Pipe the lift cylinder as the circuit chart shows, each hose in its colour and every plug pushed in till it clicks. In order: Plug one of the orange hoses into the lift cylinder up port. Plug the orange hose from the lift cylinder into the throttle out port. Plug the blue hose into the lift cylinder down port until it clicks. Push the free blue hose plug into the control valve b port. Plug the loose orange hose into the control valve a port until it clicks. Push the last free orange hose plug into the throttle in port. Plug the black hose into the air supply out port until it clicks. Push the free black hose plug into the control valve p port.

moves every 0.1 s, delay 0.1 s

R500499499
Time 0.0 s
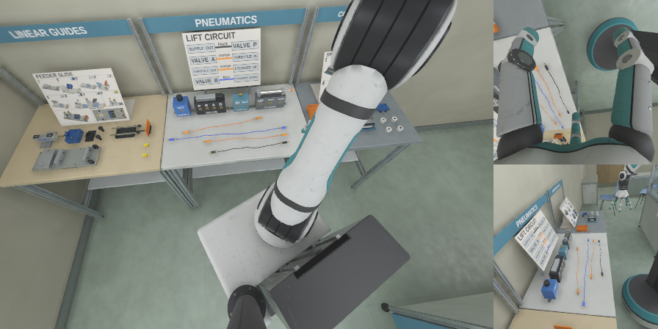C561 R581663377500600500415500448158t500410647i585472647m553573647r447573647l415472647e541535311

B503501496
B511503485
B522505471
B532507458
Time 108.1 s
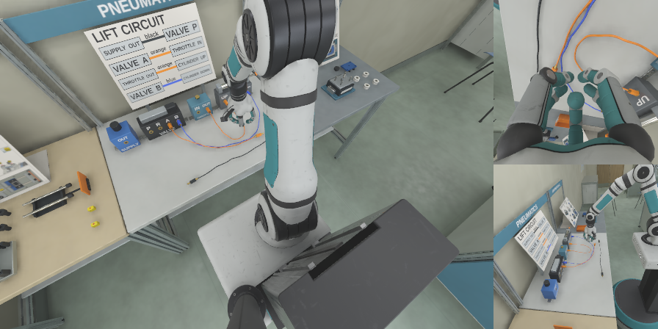C561 R498666397508599510505489599026t500481647i518494647m513518646r513483593l478493646e512536317

R546502507501522499500
R535501505501517500500
R522500503500511500500
R511499501500505499500
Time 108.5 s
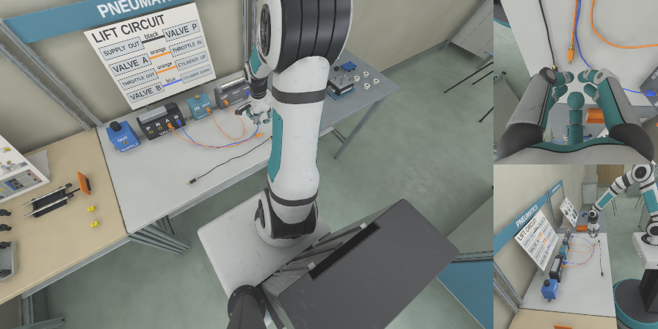C561 R515668399511599508534489593026t500481647i518495647m513518646r513483593l478493646e518537319

hold
hold
R500499499500500500500
hold
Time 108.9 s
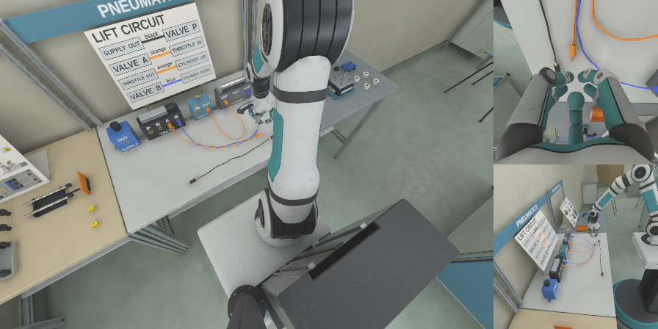C561 R517667399512599507537489592026t500481647i518494647m513518646r513483593l478493646e519537320

R500501499
R498506497500501500500
R496512494500503500500
R493521491500504500500
R491529489500505500500
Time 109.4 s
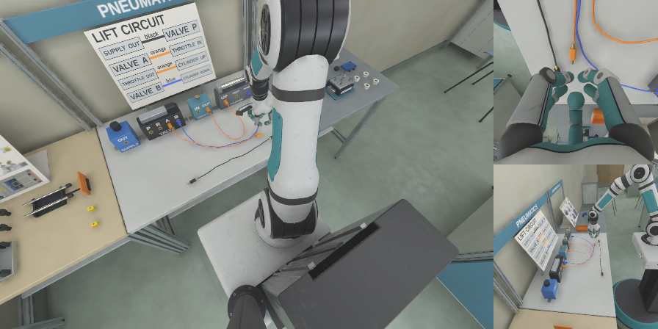C561 R516670398512599507539489592026t500481647i518494647m513518646r513483593l478493646e518538321

R491532490501504500500
R494531493501503500500
R497526496
R499520498
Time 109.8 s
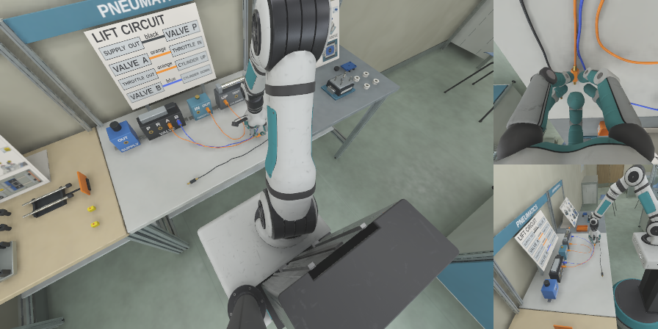C561 R512684395513599506544488589026t500481647i518495647m513518646r513483593l478493646e515542329

R500512499
R501505499
R501503498
hold
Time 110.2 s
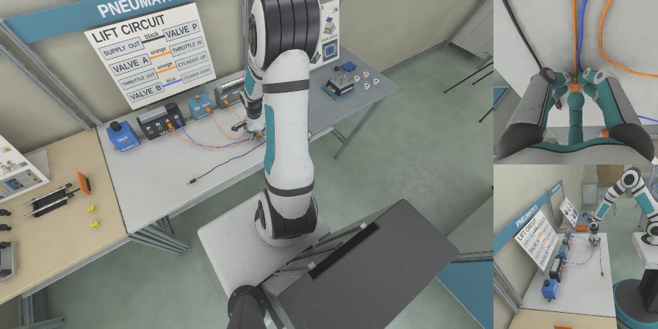C561 R512690395512599507544488589025t500482646i517495646m513518646r513483593l478493646e514545332

Rt500501500
Rt500500501
Rm496494500l507502500
Rt500498500m495493499l508503499
Rt500497500m495492498l509503498
Rt500497500m494491496l510503496
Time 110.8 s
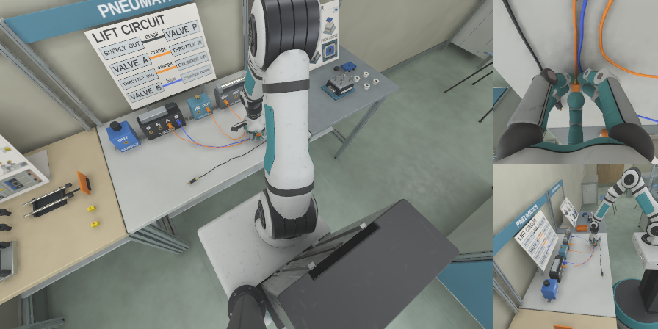C561 R512690394512599507544488589023t500483646i517496645m512517647r513483593l481494647e514545333

Rm494490496l511503496
R502502499m494491496l510503496
Rt500500501m493491495l510504495
Rt500502501m492491494l511505494
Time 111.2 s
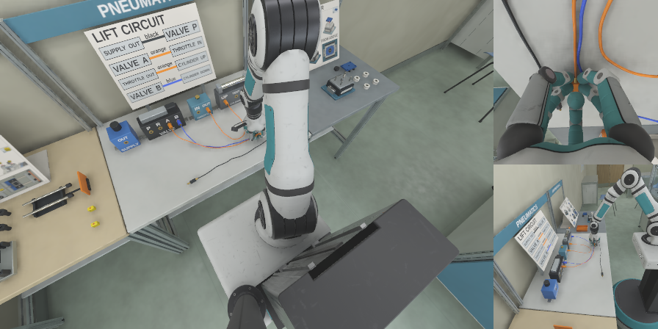C561 R512690395512599507544488589019t500481646i517495646m508509645r513483593l490496645e514545333

Rt500503500m492492494
Rt500504500
Rt500503499
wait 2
R501498499
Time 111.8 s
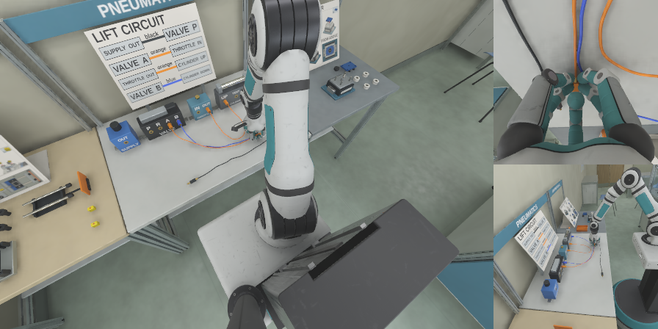C561 R512690395512599507544488589017t500484647i517495646m508508645r513483593l490496645e514545333

R501492499t500497500
R498481499500497500500t500496500
R493473499500494500500t500496499
R485471499500488500500t500499500
